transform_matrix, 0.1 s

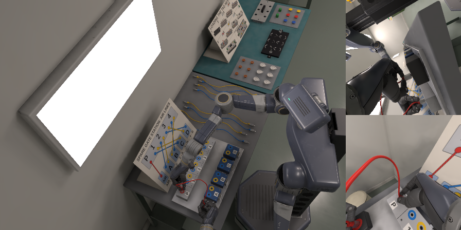R 573 205 80, -21 53 -82, 96 27 -7, 1, tips 15 32 126, 16 52 126, 6 45 63, -11 43 56, -22 42 51. L 452 264 76, 59 -77 -23, 79 61 -4, 0, tips 17 -36 107, 18 -56 108, 6 -45 62, -10 -43 56, -22 -41 51. Base. Camera 369 759 1633, 16 -53 -83, -98 -14 -11
right matrix: -0.187 0.959 -0.212 0.573 0.801 0.274 0.532 0.205 0.568 -0.070 -0.820 0.080; gripper: 0.001; thumb: 0.015 0.032 0.126; index: 0.016 0.052 0.126; middle: 0.006 0.045 0.063; ring: -0.011 0.043 0.056; little: -0.022 0.042 0.051
left matrix: -0.171 0.789 0.591 0.452 0.153 0.613 -0.775 0.264 -0.973 -0.042 -0.225 0.076; gripper: 0.000; thumb: 0.017 -0.036 0.107; index: 0.018 -0.056 0.108; middle: 0.006 -0.045 0.062; ring: -0.010 -0.043 0.056; little: -0.022 -0.041 0.051
base: 0.000 0.000 0.000

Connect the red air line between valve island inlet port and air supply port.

right matrix: -0.186 0.959 -0.216 0.573 0.807 0.274 0.522 0.207 0.560 -0.077 -0.825 0.074; gripper: 0.000; thumb: 0.017 0.056 0.119; index: 0.019 0.036 0.120; little: -0.021 0.042 0.051
left matrix: -0.176 0.788 0.590 0.454 0.157 0.615 -0.773 0.265 -0.972 -0.043 -0.232 0.070; thumb: 0.019 -0.050 0.098; index: 0.021 -0.041 0.100; middle: 0.007 -0.045 0.063; little: -0.021 -0.041 0.051
